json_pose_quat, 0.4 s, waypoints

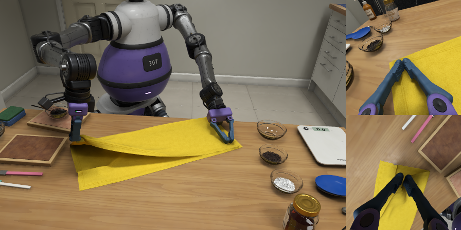R 562 -584 878, -7 -19 -98, -95 32 0, 2. L 770 -126 768, 82 -39 -42, -44 -90 -1, 0. Camera 1231 -802 1356, -64 56 -53, 65 76 2
{"right": {"position": [0.562, -0.584, 0.878], "rotation": [0.083, 0.578, -0.809, 0.059], "gripper": 0.002}, "left": {"position": [0.770, -0.126, 0.768], "rotation": [0.118, 0.820, -0.191, 0.526], "gripper": 0.000}}

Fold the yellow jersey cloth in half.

{"right": {"position": [0.562, -0.584, 0.895], "rotation": [0.084, 0.578, -0.809, 0.059], "gripper": 0.006}, "left": {"position": [0.770, -0.126, 0.766], "rotation": [0.118, 0.821, -0.191, 0.525]}}
